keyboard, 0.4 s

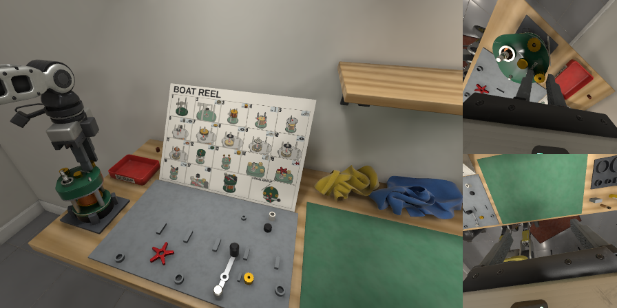R 396 119 159, 0 100 0, 97 0 -23, 110. L -355 344 449, 0 100 0, -14 0 99, 26. Base. Head 13 36. Camera 482, 0 58 81, 100 0 0

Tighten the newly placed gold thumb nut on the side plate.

L> a1 q45 x26
